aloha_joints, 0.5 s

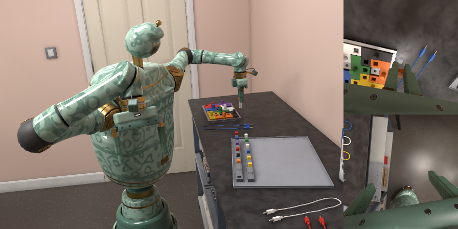R joints 158 83 -116 125 -139 143 -160, 367 -422 301, 24 -20 -95, -62 -78 1, 110. L joints 75 112 -74 102 127 -99 55, 273 613 126, 1 0 -100, 55 -84 0, 12. Torso joints 307. Base. Camera 887 -1104 702, -49 80 -33, 86 49 -9
[1.310, 1.950, -1.291, 1.787, 2.225, -1.725, 0.954, 0.11, 2.754, 1.446, -2.022, 2.173, -2.432, 2.492, -2.784, 1.00, 0.307, 0.000, 0.000, 0.000]

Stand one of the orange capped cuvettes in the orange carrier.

[1.418, 2.151, -1.467, 1.824, 2.195, -1.665, 0.741, 0.00, 2.750, 1.445, -2.022, 2.173, -2.430, 2.486, -2.780, 1.00, 0.307, 0.000, 0.000, 0.000]
